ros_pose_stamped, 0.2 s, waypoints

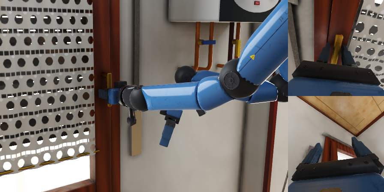R 465 -192 943, 28 0 -96, -1 100 -1, 94. L 678 -219 1088, 67 -74 -9, 74 67 0, 38. Camera 376 947 1324, 14 -97 -20, -99 -15 1
right_pose: {position: {x: 0.4652, y: -0.1921, z: 0.9432}, orientation: {x: -0.005, y: 0.990, z: -0.002, w: 0.143}}
right_gripper: {position: 0.0940}
left_pose: {position: {x: 0.6776, y: -0.2188, z: 1.0875}, orientation: {x: 0.299, y: 0.676, z: -0.273, w: 0.615}}
left_gripper: {position: 0.0375}

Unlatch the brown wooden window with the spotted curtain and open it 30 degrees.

right_pose: {position: {x: 0.4654, y: -0.1923, z: 0.9430}, orientation: {x: -0.005, y: 0.990, z: -0.002, w: 0.142}}
left_pose: {position: {x: 0.6774, y: -0.2185, z: 1.0870}, orientation: {x: 0.300, y: 0.676, z: -0.272, w: 0.615}}
left_gripper: {position: 0.0000}
